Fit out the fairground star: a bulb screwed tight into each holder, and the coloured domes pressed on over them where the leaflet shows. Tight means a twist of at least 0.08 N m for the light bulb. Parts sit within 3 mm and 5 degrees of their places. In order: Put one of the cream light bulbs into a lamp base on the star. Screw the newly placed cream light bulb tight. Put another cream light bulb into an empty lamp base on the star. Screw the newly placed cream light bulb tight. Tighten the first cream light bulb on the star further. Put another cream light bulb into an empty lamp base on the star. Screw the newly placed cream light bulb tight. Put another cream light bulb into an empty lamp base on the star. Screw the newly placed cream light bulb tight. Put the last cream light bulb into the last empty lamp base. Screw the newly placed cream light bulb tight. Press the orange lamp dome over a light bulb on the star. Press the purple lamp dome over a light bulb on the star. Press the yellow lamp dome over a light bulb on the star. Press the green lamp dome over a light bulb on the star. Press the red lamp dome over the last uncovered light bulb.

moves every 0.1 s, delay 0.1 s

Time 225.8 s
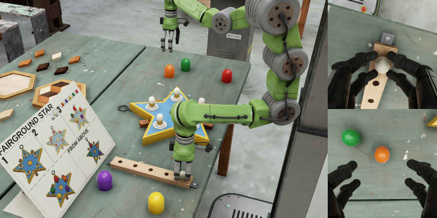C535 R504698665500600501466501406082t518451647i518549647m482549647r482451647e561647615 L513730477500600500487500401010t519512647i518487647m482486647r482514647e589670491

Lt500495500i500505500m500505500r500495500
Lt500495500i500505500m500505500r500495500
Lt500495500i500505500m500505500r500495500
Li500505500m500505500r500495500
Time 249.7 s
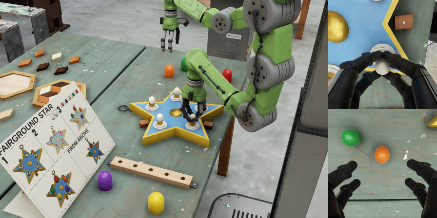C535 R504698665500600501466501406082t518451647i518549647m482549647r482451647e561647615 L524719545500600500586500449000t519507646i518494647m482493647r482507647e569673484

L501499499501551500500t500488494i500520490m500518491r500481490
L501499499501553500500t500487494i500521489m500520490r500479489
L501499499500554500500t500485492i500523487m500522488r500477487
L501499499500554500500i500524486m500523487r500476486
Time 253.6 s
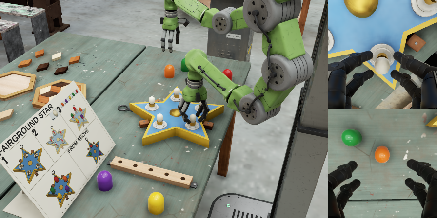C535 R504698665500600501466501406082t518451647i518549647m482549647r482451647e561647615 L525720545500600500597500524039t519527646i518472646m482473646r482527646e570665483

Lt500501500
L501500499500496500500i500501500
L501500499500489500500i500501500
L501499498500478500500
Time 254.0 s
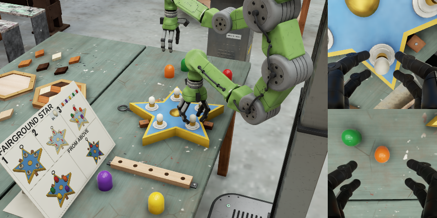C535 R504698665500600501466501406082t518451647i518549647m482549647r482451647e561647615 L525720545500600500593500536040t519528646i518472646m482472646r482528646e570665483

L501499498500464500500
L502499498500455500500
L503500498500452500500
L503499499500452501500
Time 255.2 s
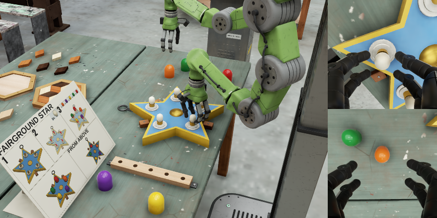C535 R504698665500600501466501406082t518451647i518549647m482549647r482451647e561647615 L527720547500600499425501566039t519528646i518472646m482472646r482528646e569669484

L497499503500452500500
L497499502500452500500
L496500502500452500500
L495500501500451500500
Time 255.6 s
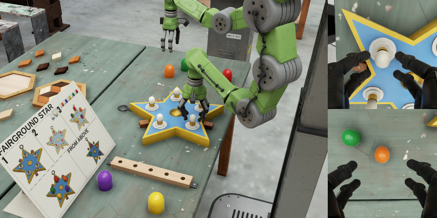C535 R504698665500600501466501406082t518451647i518549647m482549647r482451647e561647615 L525720549501600499400501499039t519528646i518472646m482472646r482528646e568670486

L494499500500451500500
L494499498500452500500
L494500496500453501500
L495500496500459501500
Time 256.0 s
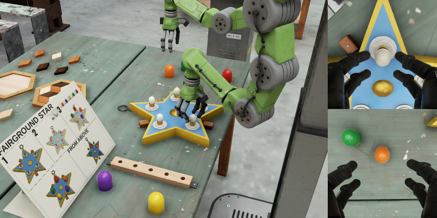C535 R504698665500600501466501406082t518451647i518549647m482549647r482451647e561647615 L522720549500600500426500432039t519528646i518472646m482472646r482528646e567671487

L497499497500471500500
L499499498500484500500
L500500498
hold
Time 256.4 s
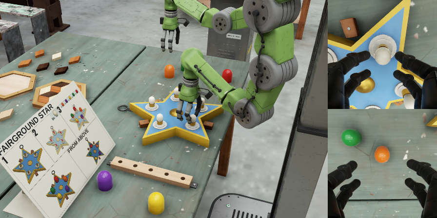C535 R504698665500600501466501406082t518451647i518549647m482549647r482451647e561647615 L521720548500600500449500414039t519528646i518472646m482472646r482528646e567671487

hold
Lt500498500i500502500m500502500r500498500
hold
Lt500494499i500509498m500509498r500491498
Lt500497500i500503500m500503500r500497500
Lt500495499i500507499m500506499r500493499
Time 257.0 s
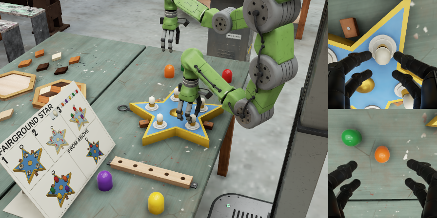C535 R504698665500600501466501406082t518451647i518549647m482549647r482451647e561647615 L521720548500600500448500414029t519523646i518478645m482478645r482523645e567671487

Lt500501501i500498501m500499501r500501501
Lt500499501i500500501m500500501r500499501
Lt500497501i500503501m500503501r500497501
Lt500495500
Lt500494500i500505500m500505500r500495500
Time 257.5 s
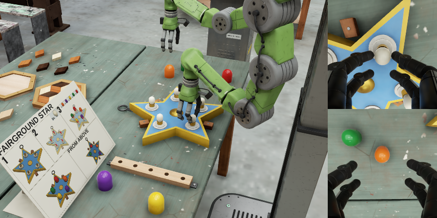C535 R504698665500600501466501406082t518451647i518549647m482549647r482451647e561647615 L521720548500600500448500414024t519520647i518480647m482480647r482520647e567671487

Lt500494500i500501500m500505500r500495500
Lt500500499m500505500r500495500
Lt500500499m500505500r500495500
Lm500505500r500495500
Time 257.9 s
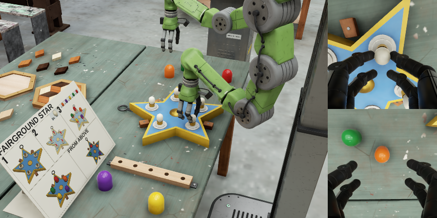C535 R504698665500600501466501406082t518451647i518549647m482549647r482451647e561647615 L521720548500600500448500414023t519519647i518480647m482485647r482514647e567671487

Lm500505500r500495500
L501499499500503500500m500505500r500495500
L502499500500507500500m500505500r500495500
L503500501501512500500m500505500r500495500
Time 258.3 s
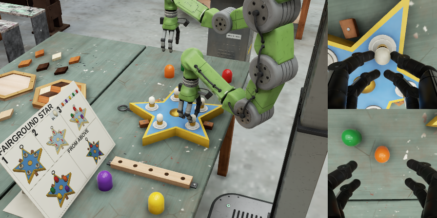C535 R504698665500600501466501406082t518451647i518549647m482549647r482451647e561647615 L521720548500600500444500417024t519519647i518480647m482491647r482509647e567671487

L503500501501519500500m500505500r500495500
L503499502500525500500t500496499i500506498m500504498r500496498
L504499503500529500500t500491497i500513495m500511494r500489494
L505500502500531500500t500486495i500520492m500517490r500482490
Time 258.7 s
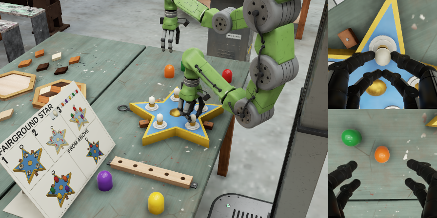C535 R504698665500600501466501406082t518451647i518549647m482549647r482451647e561647615 L523720549501600500418500442021t519519647i518482646m482494646r482506646e567671487

L505500501500532500500t500485494m500518490r500482490
L505499501500532500500i500519493
L505499500500531500500
L506499500501532500500
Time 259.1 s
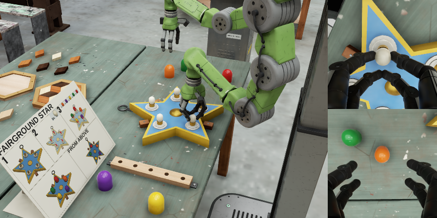C535 R504698665500600501466501406082t518451647i518549647m482549647r482451647e561647615 L525720550500600499401500487019t519518646i518483646m482494645r482505646e568670487

L506499500501532500500
L506499499500531500500
L505499498500531500500
L505499498500531500500
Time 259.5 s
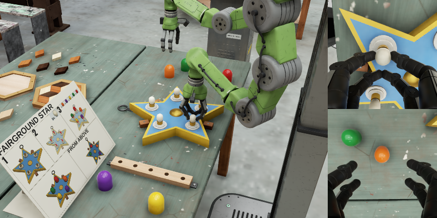C535 R504698665500600501466501406082t518451647i518549647m482549647r482451647e561647615 L527720549500600500406500535019t519518646i518483646m482494645r482505646e568670485

L505499497500531500500
L505499497500532500500
L505499496500532500500
L504499496500531500500
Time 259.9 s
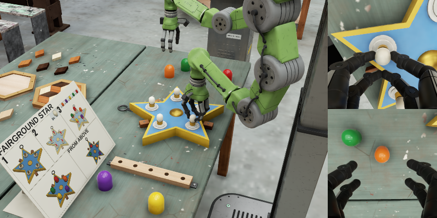C535 R504698665500600501466501406082t518451647i518549647m482549647r482451647e561647615 L529720548500600499437500578019t519518646i518483646m482494645r482505646e569669484

L504499495500532500500
L503499495500532500500
L503499495500531500500
L502499494500531500500
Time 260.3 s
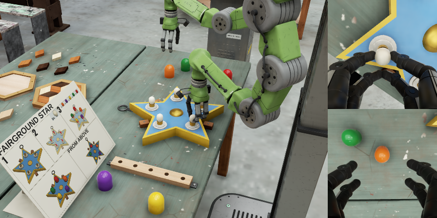C535 R504698665500600501466501406082t518451647i518549647m482549647r482451647e561647615 L529720546500600499481501598019t519518646i518483646m482494645r482505646e571668482

L502499494501532500500
L501499494500532500500
L501499494500531500500
L501499495500527500500
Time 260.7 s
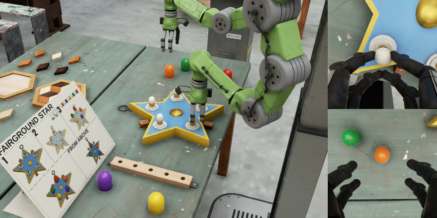C535 R504698665500600501466501406082t518451647i518549647m482549647r482451647e561647615 L529720544500600500522500598020t520518646i518482646m482494645r482505646e572666481

L500499496500523500500
L500499497500516500500
L502499497500510500500i501520492
Li501519492
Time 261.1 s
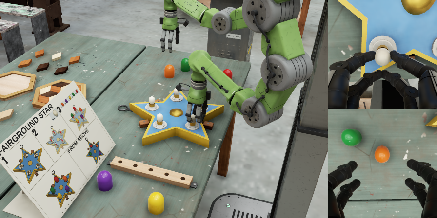C535 R504698665500600501466501406082t518451647i518549647m482549647r482451647e561647615 L528720543500600500546500589019t520518646i518482647m482494645r482505646e572666480

Li502519492
Lt498486495i502519492
Li502520492
Lt499490496i501515494m500513493r500487493
L502500498500500500500t500496499i501505498m500505498r500495498
Lt501501500i500499500m500499500r500501500
Lt501501500i500499500m500499500r500501500
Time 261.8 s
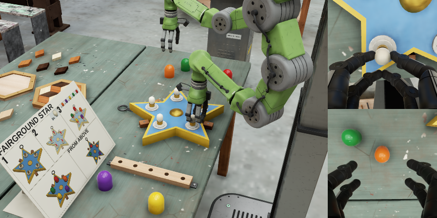C535 R504698665500600501466501406082t518451647i518549647m482549647r482451647e561647615 L529720543500600500547500588021t520519647i518481647m482494646r482506646e572666480

Lt500502500i500499500m500498500r500502500
Lt500502500i500498500m500498500r500502500
Lt499506500i500495500m500493500r500507500
Lt499511500i500489500m500482501r500518501
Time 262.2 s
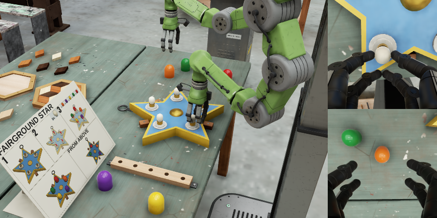C535 R504698665500600501466501406082t518451647i518549647m482549647r482451647e561647615 L529720543500600500547500588027t520522647i518479647m482491646r482509646e572666480

Lt499508500i500492500m500482501r500518501
Lt499503500i500496500
Lt500498500r500507500
Lt500498500
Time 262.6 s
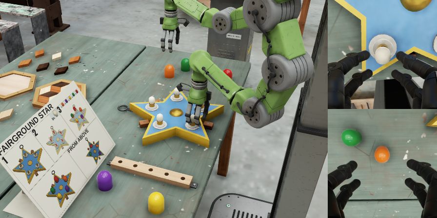C535 R504698665500600501466501406082t518451647i518549647m482549647r482451647e561647615 L529720543500600499547500588040t519528647i518471647m482473647r482527647e572666480

hold
Lm500499500
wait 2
L501497499
L501494499
L501490499
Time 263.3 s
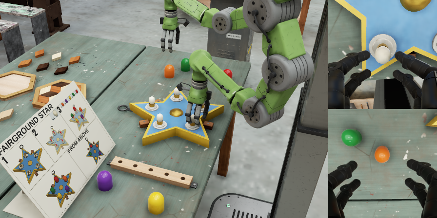C535 R504698665500600501466501406082t518451647i518549647m482549647r482451647e561647615 L529719543500600500547500588040t519528647i518472647m482472647r482527647e572666480

L500485499
L500479498
L498475496500497500500
L489476490500492500500
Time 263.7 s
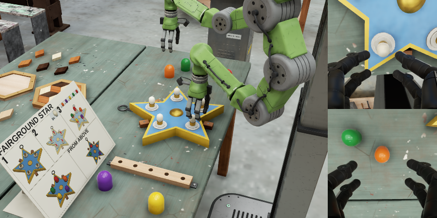C535 R504698665500600501466501406082t518451647i518549647m482549647r482451647e561647615 L528710542500600500545500589040t519528647i518472647m482472647r482527647e572663481

L480480482500487500500t500502500i500499500m500498500r500502500
L475487477500481500500
L472493475499475500500i500498500r500502500
L470497474499473500500t500503500i500497500m500497500r500504500
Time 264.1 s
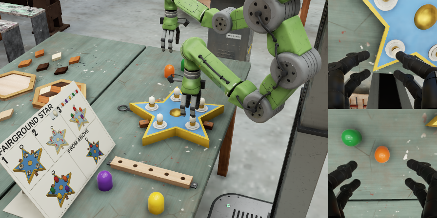C535 R504698665500600501466501406082t518451647i518549647m482549647r482451647e561647615 L518704533500600500519500598043t519530647i518471647m482471647r482529647e572661483

L470499474499472500500t500502500m500498500r500502500
L471500475499472501500t500505500i500495500m500495500r500505500
L471500475499472501500t500502500i500498500m500498500r500502500
L471500473500473501500t500505500i500494500m500494500r500506500
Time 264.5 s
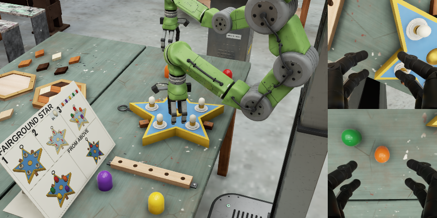C535 R504698665500600501466501406082t518451647i518549647m482549647r482451647e561647615 L503704521500600500471500596051t519534647i518467647m482467647r482533647e569662486

L471499473500473501500t500502500i500498500m500498500r500502500
L471500474499472500500t500506500i500494500m500494500r500506500
L470500474499472500500t500502500i500498500m500498500r500502500
L470499474499473501500t500506500i500494500m500493500r500507500
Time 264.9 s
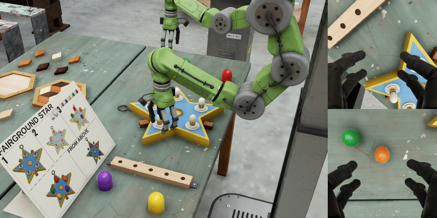C535 R504698665500600501466501406082t518451647i518549647m482549647r482451647e561647615 L490704510501600500434500575059t519538647i518462647m482463647r482537647e562663489

L471499474499473501500
L471499474499472501500
L471499474500472501500
L471499475500473501500
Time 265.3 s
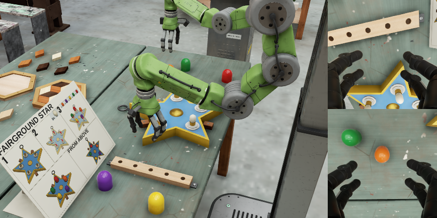C535 R504698665500600501466501406082t518451647i518549647m482549647r482451647e561647615 L479704500501600500411500546067t519542647i518459647m482458647r482542647e551663489

L471499475499473500500
L472500475499473500500
L471500474500472501500
L471500474500472501500
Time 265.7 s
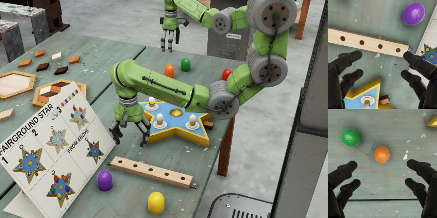C535 R504698665500600501466501406082t518451647i518549647m482549647r482451647e561647615 L465704489501600500400501505067t519542647i518459647m482458647r482542647e539662487

L472500474499473501500
L473504475499473501500
L474510476500473501500
L477517479500473501500
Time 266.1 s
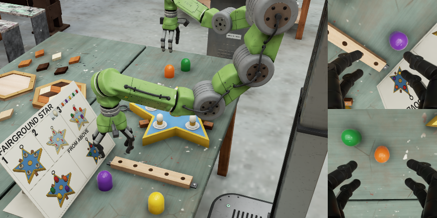C535 R504698665500600501466501406082t518451647i518549647m482549647r482451647e561647615 L451708477501600500409501460067t519542647i518458647m482458647r482542647e527660483

L480524483499474501500
L487532489499478501500
L494535495500483501500
L499532499500490502500
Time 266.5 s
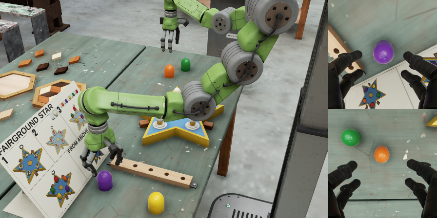C535 R504698665500600501466501406082t518451647i518549647m482549647r482451647e561647615 L446720473502600500424502435067t519542647i518458647m482458647r482542647e522659481

L501528500500495502500
L502522501
L503517501
L502511500
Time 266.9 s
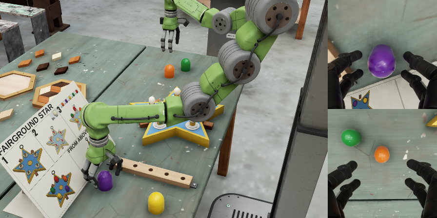C535 R504698665500600501466501406082t518451647i518549647m482549647r482451647e561647615 L446731473501600500427501432067t519542647i518458647m482458647r482542647e522660481

L501506500
L501502500
hold
hold
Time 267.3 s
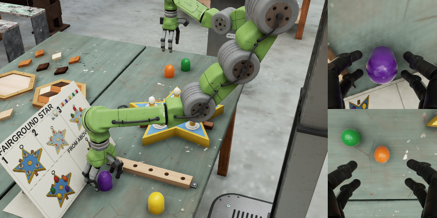C535 R504698665500600501466501406082t518451647i518549647m482549647r482451647e561647615 L446732473500600500427500432067t519542647i518458647m482458647r482542647e522660481

hold
hold
L501500500
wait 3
R501502500t500503500i500498500m500498500r500502500e499495500 Le497491500
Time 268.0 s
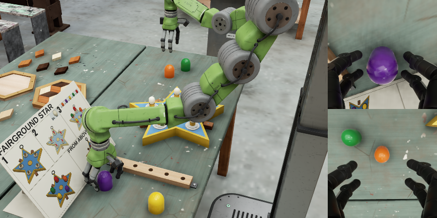C535 R504698665500600501466501406082t518451647i518549647m482549647r482451647e561647615 L446732473500600500427500432067t519542647i518458647m482458647r482542647e522660481

R501506500t500508500i500490500m500490500r500510500
R501512500t500504500i500496500m500496500r500504500
R501520499t500505500i500494500m500494500r500506500 L502500500
R500525500t500501500i500499500m500499500r500501500
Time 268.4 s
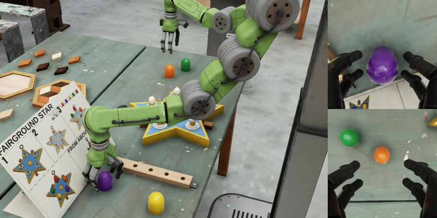C535 R504702665500600501466501406071t518456647i518543647m482543647r482457647e562647614 L446732473500600500427500432067t519542647i518458647m482458647r482542647e522658481

R500530500t500505499i500492499m500492499r500508499
R500532501t500501500i500501500m500501500r500499500
R500533500t500499500i500501500m500501500r500499500
R501532500
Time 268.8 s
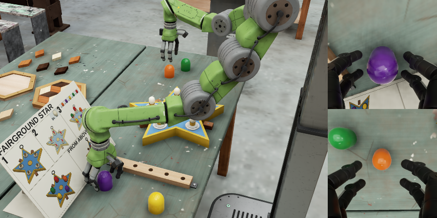C535 R504718665501600500466501406066t518459646i518541647m482541647r482459647e561650615 L446732473500600500427500432067t519542647i518458647m482458647r482542647e522658481

R501532500t500499500
R501527500i500501500m500501500r500499500
R501521500
R501514500
